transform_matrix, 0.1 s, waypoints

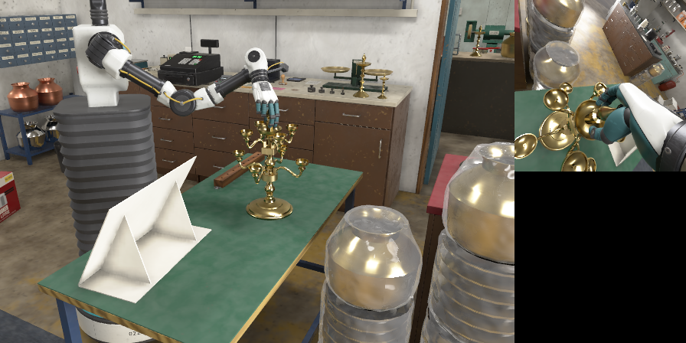R 562 -445 340, -1 1 -100, 10 -99 -1, 44, tips 15 17 124, 24 76 125, 6 76 125, -10 40 65, -21 38 59. Base. Camera 199 -1879 740, 20 91 -37, 98 -22 -1
matrix: 0.995 0.102 -0.007 0.562 0.102 -0.995 0.008 -0.445 -0.006 -0.009 -1.000 0.340; gripper: 0.044; thumb: 0.015 0.017 0.124; index: 0.024 0.076 0.125; middle: 0.006 0.076 0.125; ring: -0.010 0.040 0.065; little: -0.021 0.038 0.059
base: 0.000 0.000 0.000

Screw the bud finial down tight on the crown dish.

matrix: 0.748 0.664 -0.005 0.562 0.664 -0.748 0.004 -0.445 -0.001 -0.007 -1.000 0.341; gripper: 0.045; ring: -0.010 0.041 0.066; little: -0.021 0.039 0.059
